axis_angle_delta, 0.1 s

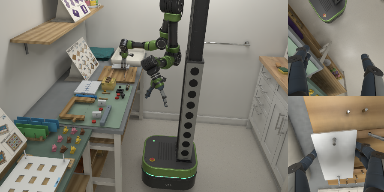R 468 -368 43, 4 3 -100, -3 100 3, 89, tips 0 -54 145, 12 52 147, -12 52 147. L 137 487 168, 0 -6 -100, -78 62 -4, 126, tips 0 75 145, 12 -74 147, -12 -74 147. Base. Camera 111 1952 949, 6 -89 -46, -100 -9 3

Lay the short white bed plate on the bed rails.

right position: 0.0 0.0 -0.1; rotation: -0.03 0.11 0.99 0.5; gripper: 9.0; thumb: 0.0 -0.1 0.0; index: 0.0 0.1 0.0; middle: 0.0 0.2 0.0
left position: 0.0 0.0 0.0
base: 0.0 0.0 0.0
